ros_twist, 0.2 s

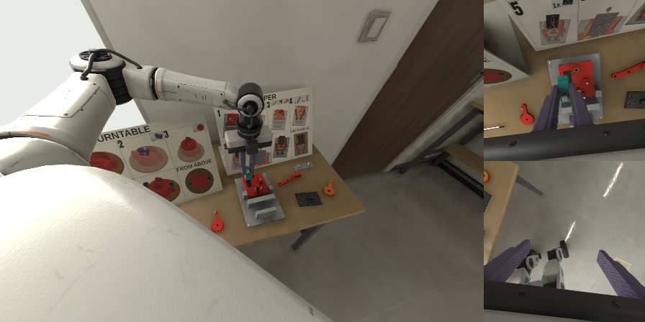R 327 -301 297, 0 0 -100, -42 -91 0, 128. L 439 222 120, 0 0 -100, 75 -67 0, 19. Base. Head 34 49. Camera 135 44 565, 55 37 -75, 55 -83 0

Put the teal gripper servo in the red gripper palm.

right_twist: {linear: {x: 0.000, y: 0.000, z: 0.000}, angular: {x: 0.00, y: 0.00, z: 0.00}}
right_gripper: {position: 0.128}
left_twist: {linear: {x: 0.017, y: -0.025, z: -0.079}, angular: {x: 0.00, y: 0.00, z: 0.00}}
left_gripper: {position: 0.000}
cmd_vel: {linear: {x: 0.000, y: 0.000}, angular: {z: 0.00}}
head: {pan: 0.00, tilt: 0.00}
